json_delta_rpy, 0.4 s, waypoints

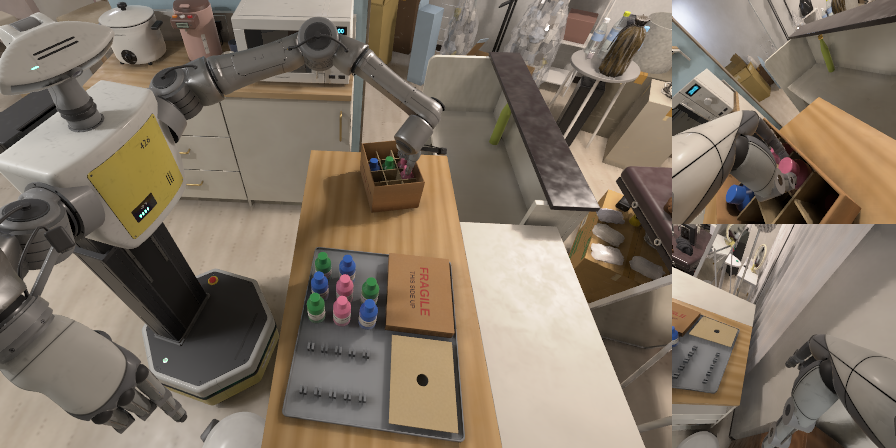R 475 -406 430, 0 0 -100, 98 -20 0, 71, tips 9 -10 133, 17 108 136, 6 47 81, -11 43 72. L 700 442 112, 0 0 -100, 13 -99 0, 10, tips 16 -32 134, 17 -69 135, 7 -49 67, -11 -46 60. Base. Camera 736 -447 900, -19 59 -78, 95 30 0

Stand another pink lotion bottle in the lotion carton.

{"right": {"position": {"x": -0.4, "y": -0.5, "z": 0.0}, "rotation": {"roll": 0.1, "pitch": 0.0, "yaw": 0.0}, "thumb": {"thumb_x": 0.0, "thumb_y": 0.3, "thumb_z": 0.1}, "index": {"index_x": 0.5, "index_y": 4.6, "index_z": -1.3}, "middle": {"middle_x": -0.3, "middle_y": 0.1, "middle_z": 0.8}, "ring": {"ring_x": 0.0, "ring_y": 0.0, "ring_z": -0.1}}, "left": {"position": {"x": -0.1, "y": 0.1, "z": -1.0}, "rotation": {"roll": 0.0, "pitch": -0.1, "yaw": 0.0}, "grip": 0.11, "thumb": {"thumb_x": -0.2, "thumb_y": 1.5, "thumb_z": -0.1}, "index": {"index_x": 0.0, "index_y": -1.1, "index_z": 0.0}, "middle": {"middle_x": 0.0, "middle_y": 0.7, "middle_z": 0.7}, "ring": {"ring_x": 0.0, "ring_y": 0.6, "ring_z": 0.2}}, "base": {"forward": 0.0, "left": -0.1, "turn_left": 0.0}}
